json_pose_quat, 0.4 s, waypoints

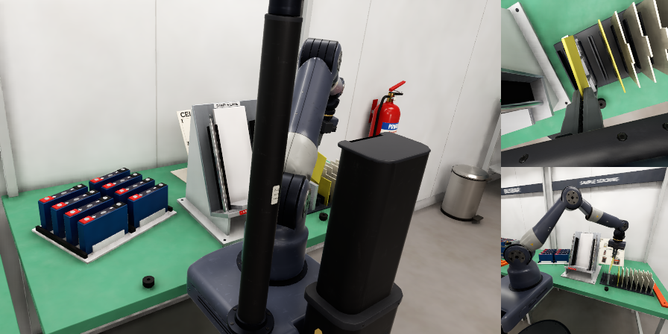R 402 -458 216, 10 8 -99, -14 -99 -9, 2. Base. Camera -506 548 704, 71 -58 -40, -60 -80 8
{"arm": {"position": [0.402, -0.458, 0.216], "rotation": [0.043, -0.995, 0.075, -0.046], "gripper": 0.002}, "base": [0.000, 0.000, 0.000]}

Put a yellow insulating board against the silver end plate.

{"arm": {"position": [0.362, -0.398, 0.259], "rotation": [0.126, -0.961, 0.202, -0.144], "gripper": 0.000}}
